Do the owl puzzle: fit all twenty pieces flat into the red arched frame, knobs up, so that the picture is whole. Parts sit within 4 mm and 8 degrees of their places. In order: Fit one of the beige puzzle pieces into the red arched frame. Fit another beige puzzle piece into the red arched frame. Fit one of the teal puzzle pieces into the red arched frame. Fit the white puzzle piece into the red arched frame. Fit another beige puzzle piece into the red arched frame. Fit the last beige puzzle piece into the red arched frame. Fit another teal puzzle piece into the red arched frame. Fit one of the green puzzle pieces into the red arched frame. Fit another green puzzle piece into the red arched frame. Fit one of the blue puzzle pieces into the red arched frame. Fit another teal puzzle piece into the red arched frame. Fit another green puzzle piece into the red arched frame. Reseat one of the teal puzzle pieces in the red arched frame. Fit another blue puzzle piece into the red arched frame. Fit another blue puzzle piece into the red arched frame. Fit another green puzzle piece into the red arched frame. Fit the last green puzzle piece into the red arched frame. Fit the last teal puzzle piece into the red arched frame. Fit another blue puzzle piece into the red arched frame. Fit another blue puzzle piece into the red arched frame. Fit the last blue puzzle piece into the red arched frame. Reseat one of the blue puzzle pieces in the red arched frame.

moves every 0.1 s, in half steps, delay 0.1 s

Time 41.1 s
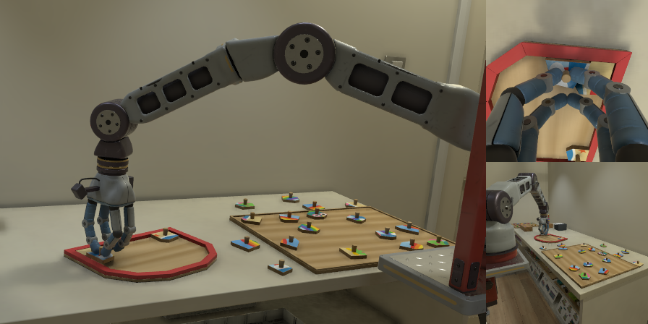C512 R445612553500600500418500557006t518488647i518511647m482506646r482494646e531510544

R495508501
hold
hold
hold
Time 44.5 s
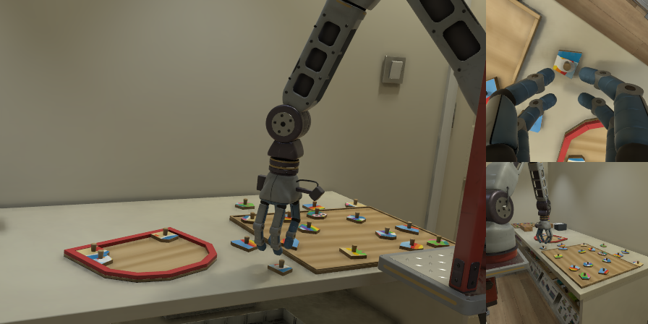C512 R528607567499600500453500412028t518478646i518522647m482522646r482478646e568461554

R500536500t500504500
R500528500t500504500i500495500m500496500r500504500
R498520499t500504500i500495500m500496500r500504500
R498510499t500504500i500495500m500496500r500504500
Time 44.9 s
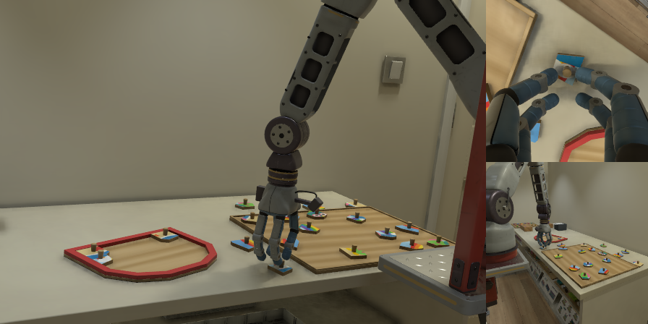C512 R528614567500600500453500412017t518483646i518517647m482518646r482482646e563465555

R498504499t500504500i500495500m500496500r500504500
Rt500504500i500495500m500496500r500504500
Rt500504500i500495500m500496500r500504500
Rt500499500i500499500m500496500r500504500
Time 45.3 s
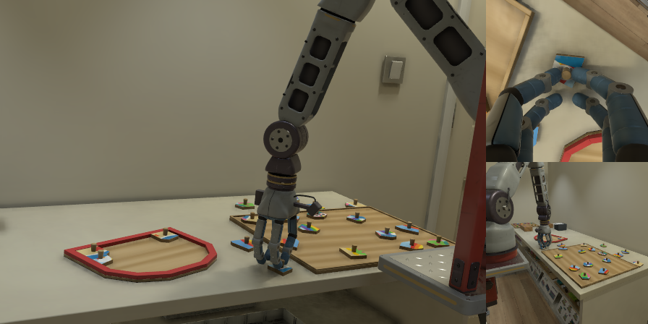C512 R527615567500600500453500412009t518487647i518512647m482513646r482487646e563466555

Ri500500499m500496500r500504500
Rm500496500r500504500
Rm500496500r500504500
R500496500m500496500r500504500
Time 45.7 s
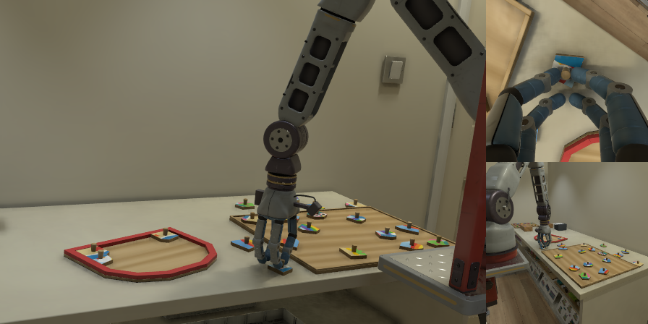C512 R527615567500600500453500412010t518486647i518512647m482509646r482491646e563466555

R500476500t500501500i500499500m500499500r500501500
R498456499500502500500t500505498i500493497m500494497r500506497
R491448504500518500500t500509497i500487495m500488494r500512494
R479454508500538500500t500509496
